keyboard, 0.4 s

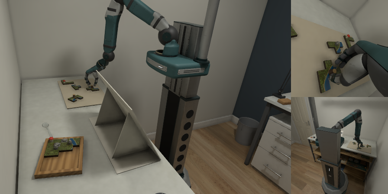R -316 536 1306, 0 100 0, -96 0 26, 29, tips 15 25 124, 21 68 126, 4 69 125. Base. Camera 584, 4 42 91, 100 -10 0

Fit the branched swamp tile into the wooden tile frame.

> d1 f15 w1 x1
